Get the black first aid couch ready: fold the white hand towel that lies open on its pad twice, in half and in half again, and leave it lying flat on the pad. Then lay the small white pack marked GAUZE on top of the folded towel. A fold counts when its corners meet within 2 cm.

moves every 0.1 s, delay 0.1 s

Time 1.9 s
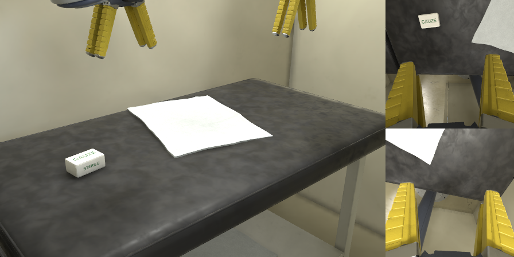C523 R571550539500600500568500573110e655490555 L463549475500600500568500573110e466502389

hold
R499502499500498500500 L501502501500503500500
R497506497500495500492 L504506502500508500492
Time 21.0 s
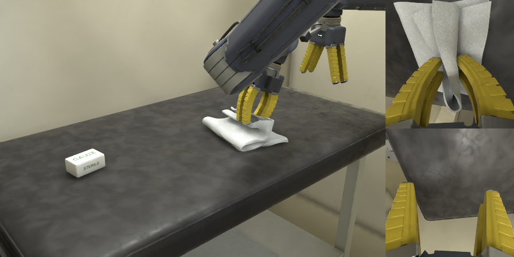C523 R598586554500600500457500590110e684525547 L541611526469594485584535541031e522552458

L499495500500500500540
L500494500500500500540
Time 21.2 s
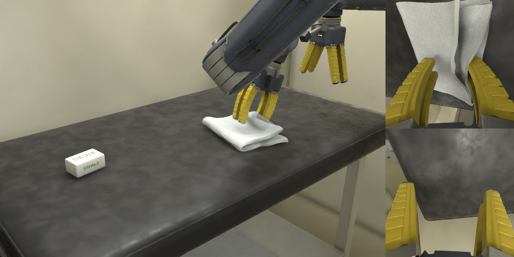C523 R598586554500600500457500590110e684525547 L541610526469594485584534541052e521552458

L501496500500500500540
L500498500500500500540
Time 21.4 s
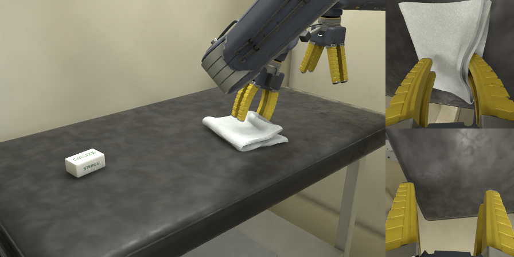C523 R598586554500600500457500590110e684525547 L541609526469594485584534541065e521551458

L500500500500500500528
hold
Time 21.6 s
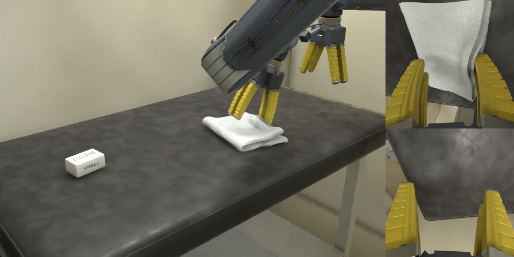C523 R598586554500600500457500590110e684525547 L541608526469594485584534541092e521551458

L500500500
hold
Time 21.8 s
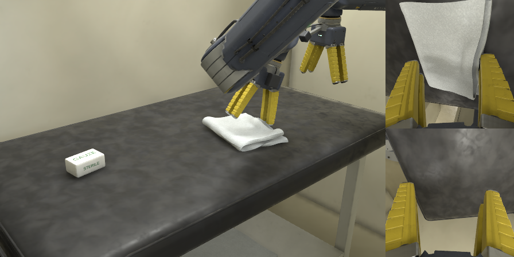C523 R598586554500600500457500590110e684525547 L541608526469594485584534541100e521551458

hold
L496493498
L490485495
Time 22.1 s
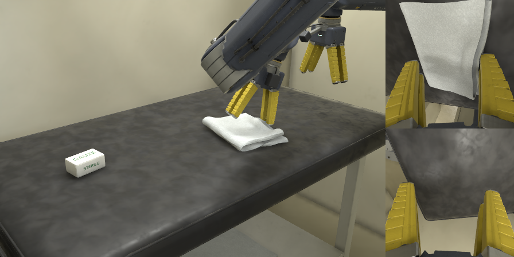C523 R598586554500600500457500590110e684525547 L541608526469594485584534541100e520551458

L481477491e472482496
L474474487499501499500e461471495
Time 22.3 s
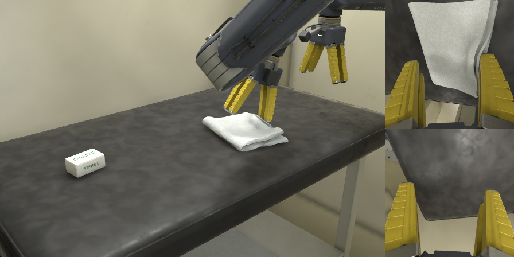C523 R598586554500600500457500590110e684525547 L538604525469594486584534541100e518550457

L466477482498503498500e459474486
L459483478498506497497
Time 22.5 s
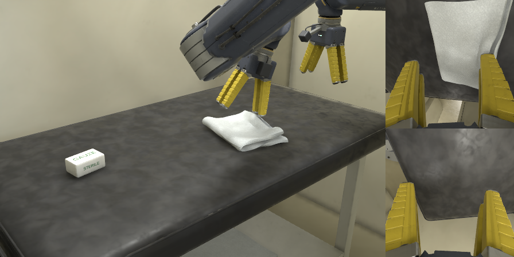C523 R598586554500600500457500590110e684525547 L532599522469594486585534540100e510544456

L454488475498511495500
L451489475497515494494
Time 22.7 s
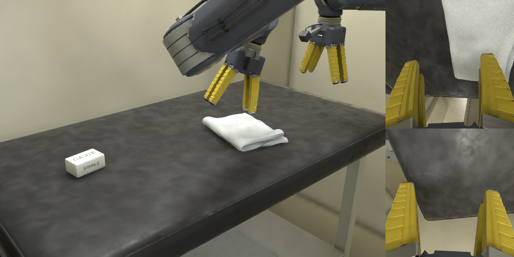C523 R598586554500600500457500590110e684525547 L523595517471595487588532535100e502541451

L451491474497519492500e474498456
L451492474497521491493e478500455
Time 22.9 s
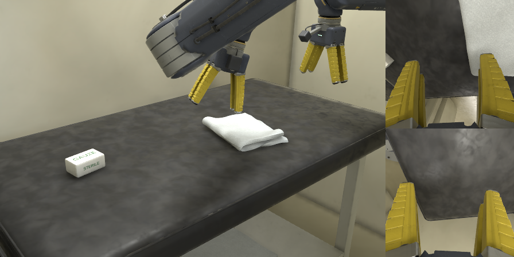C523 R598586554500600500457500590110e684525547 L513593512474596488593528523095e495539442

L450495473497522492500e480499455
L450496474498523492497e482496458
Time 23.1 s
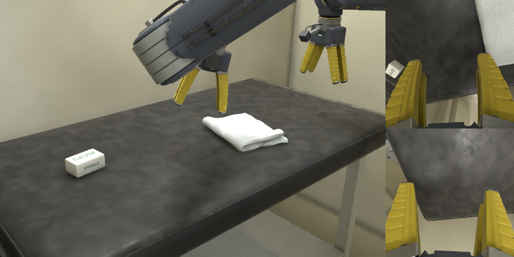C523 R598586554500600500457500590110e684525547 L502592506479597490597522507092e490539433

L451498474499522493500
L450499474499520494500
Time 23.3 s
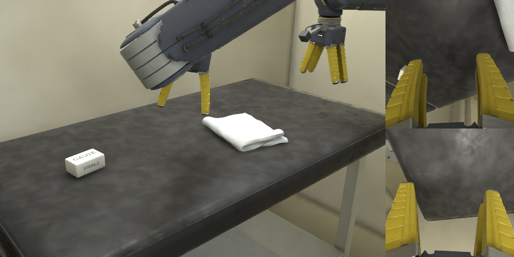C523 R598586554500600500457500590110e684525547 L492591501483598492598516490090e486539424

L451500474500519494500
L451500474500518494496e490493467
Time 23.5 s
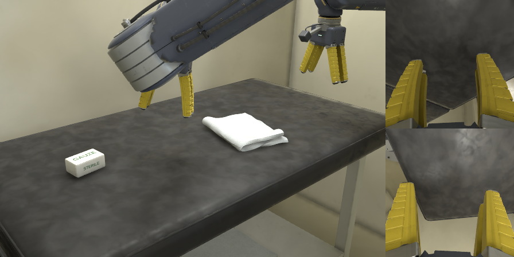C523 R598586554500600500457500590110e684525547 L481591495487599493597511476090e483537415

L451501474501517495500e492494470
L450503474501517496497e493493473
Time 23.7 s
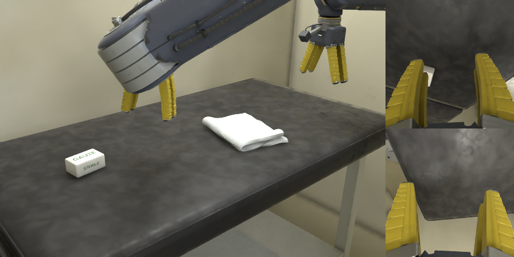C523 R598586554500600500457500590110e684525547 L471591490491599495593507464087e480535408

L450504474501517496500e494492477
L451504474501516496500e495493481
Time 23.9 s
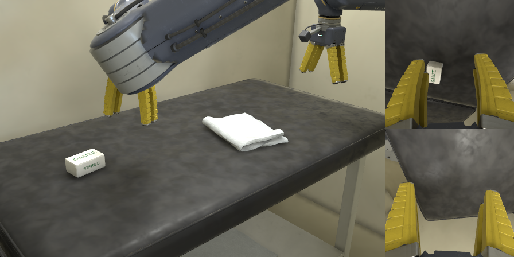C523 R598586554500600500457500590110e684525547 L460592484493600497588504453084e479534403

L453505475502515496500
L457505477502514497497
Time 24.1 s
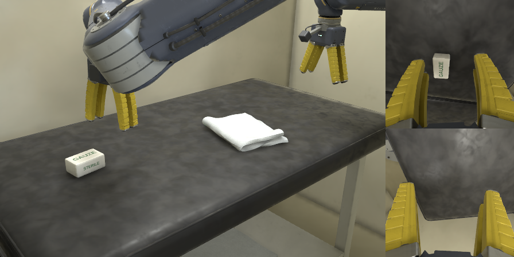C523 R598586554500600500457500590110e684525547 L450593479497600498582501443084e478532399

L467505482501511498500
L479504489501507499500
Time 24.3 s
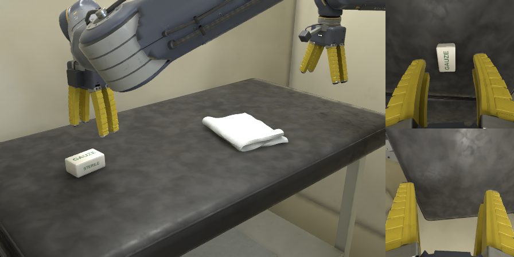C523 R598586554500600500457500590110e684525547 L441594474500600500576500436082e477531396

L490502495
hold
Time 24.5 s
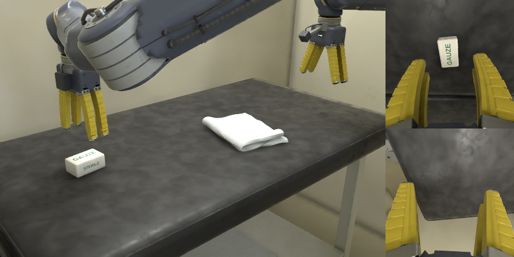C523 R598586554500600500457500590110e684525547 L437594472501600500574500433082e477530396

L500500500
hold
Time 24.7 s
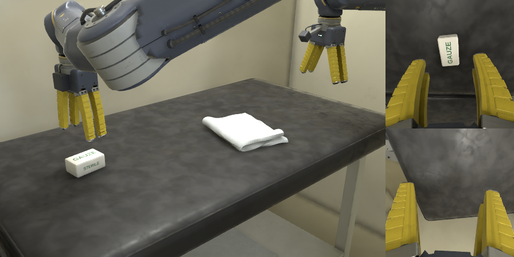C523 R598586554500600500457500590110e684525547 L437594472500600500574500432082e476530396

L500502500
L500507500500501500500
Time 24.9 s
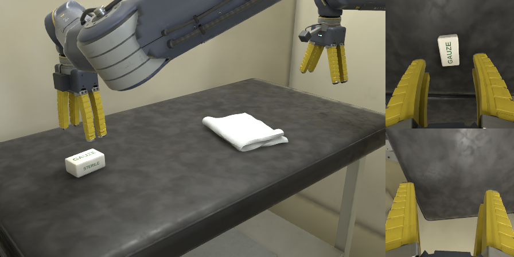C523 R598586554500600500457500590110e684525547 L437594472500600500574500433082e476530396

L500515501500501500503
L500525501
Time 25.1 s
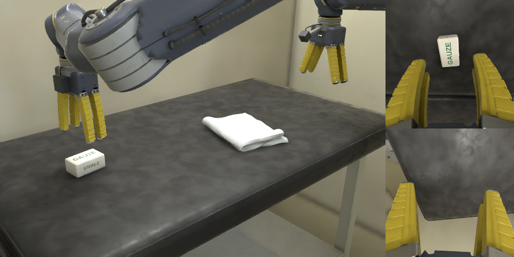C523 R598586554500600500457500590110e684525547 L437596472500600500573500432082e477530396

L500532500
L500533500500501500500
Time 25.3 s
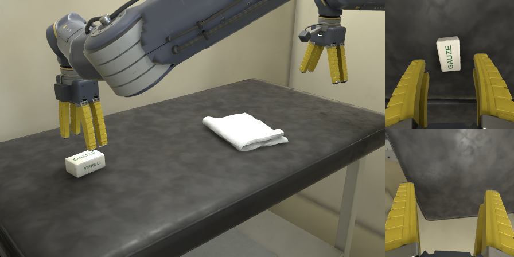C523 R598586554500600500457500590110e684525547 L437602472500600500573500432086e478533397

L500530500500501501486
L501524500500500501500
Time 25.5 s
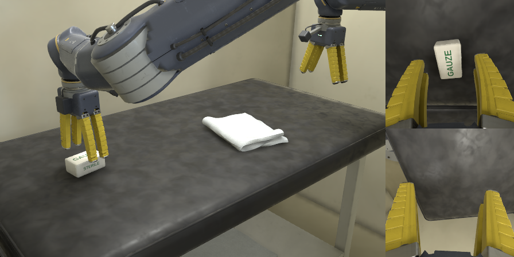C523 R598586554500600500457500590110e684525547 L437609472501600500573499431086e480536399

L500518500500500501460
L500510500500500500460
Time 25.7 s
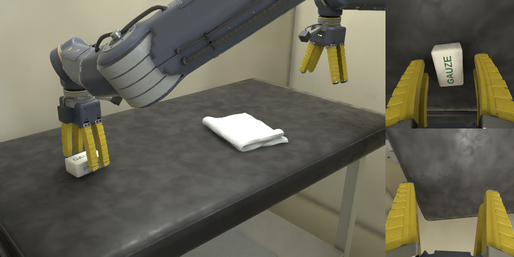C523 R598586554500600500457500590110e684525547 L437614472500600500573500431082e482538400

L500503500500500500465
hold
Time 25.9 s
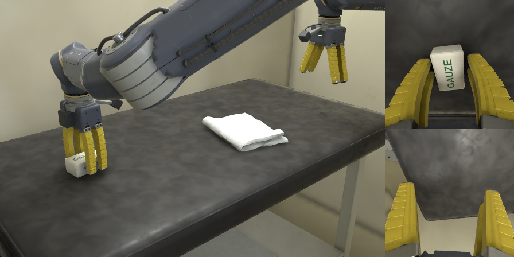C523 R598586554500600500457500590110e684525547 L437616472500600500573500431058e482539401

L500500500
hold
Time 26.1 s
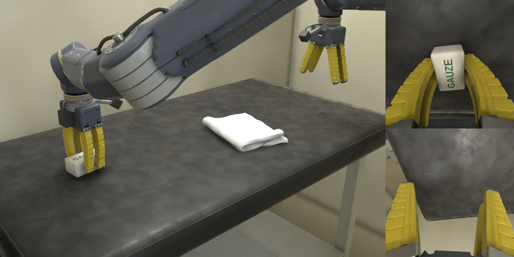C523 R598586554500600500457500590110e684525547 L437615472500600500573500431044e482539401

L500499500
L501492500
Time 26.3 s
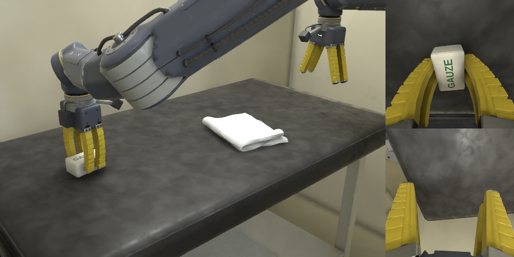C523 R598586554500600500457500590110e684525547 L437616472500600500573500431044e482539401

L502485501
L504475502
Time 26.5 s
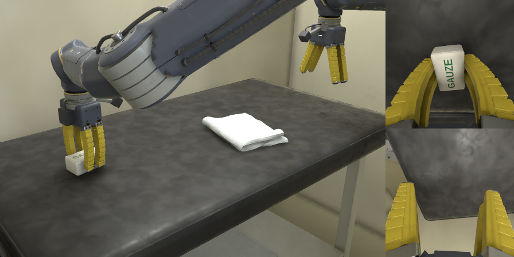C523 R598586554500600500457500590110e684525547 L437613472500600500573500431044e482538401

L505470502
L504472502
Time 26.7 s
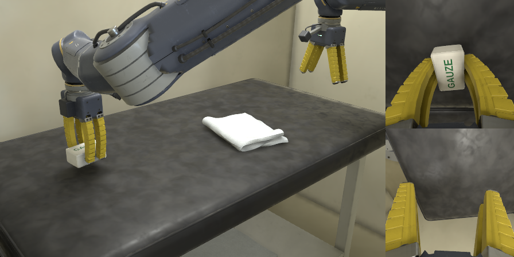C523 R598586554500600500457500590110e684525547 L438608473500600500573500431044e481537399

L503480502
L501489501
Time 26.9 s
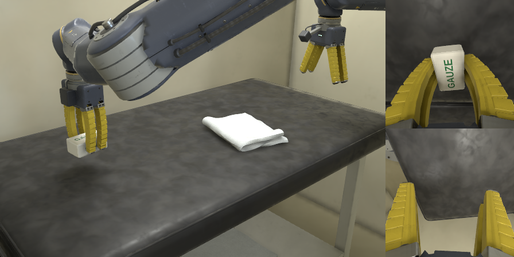C523 R598586554500600500457500590110e684525547 L439602473499600500573500431044e479534397

hold
hold
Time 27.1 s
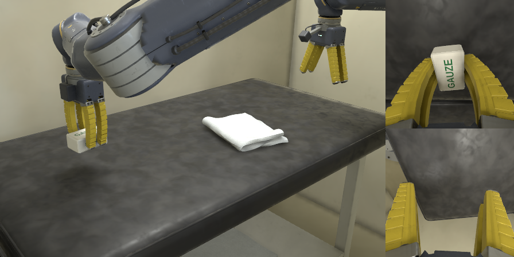C523 R598586554500600500457500590110e684525547 L439601473500600500573500431044e478533397

hold
L507499504
L515497508e503505501
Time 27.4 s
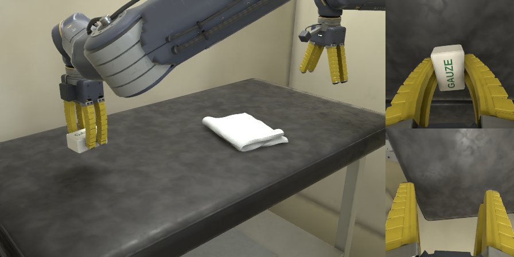C523 R598586554500600500457500590110e684525547 L439601473500600500573500431044e478533397

L527495515
L536494519
